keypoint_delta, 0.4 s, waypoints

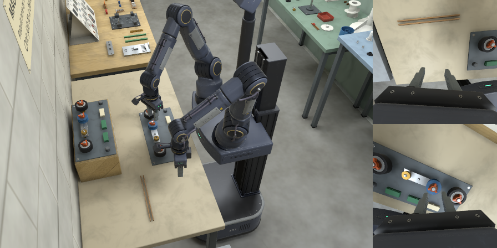R -161 1216 1244, 0 100 0, -69 0 72, 34. L -26 1163 886, 0 100 0, -9 0 100, 50. Camera 1304, 0 71 70, 100 0 0

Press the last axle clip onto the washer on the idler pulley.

R510440580511500488489500512 L500500501500500499500499499
